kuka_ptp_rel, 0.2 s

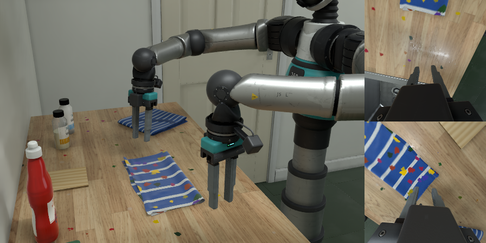R joints 80 39 -84 84 81 -82 6, 494 -154 993, 10 7 -99, 63 -77 0, 33. L joints 86 61 -88 98 88 -89 -34, 420 281 1027, 0 0 -100, -95 -32 0, 30. Torso joints 330. Camera 685 864 1445, -28 -89 -37, -95 30 0

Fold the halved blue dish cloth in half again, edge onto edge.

R: PTP_REL {A1 0.74, A2 0.98, A3 -1.50, A4 2.21, A5 -0.23, A6 1.12, A7 9.32}
R: GRIP(37.1)
L: PTP_REL {A1 0.33, A2 3.83, A3 0.52, A4 0.86, A5 0.62, A6 -1.05, A7 -0.82}
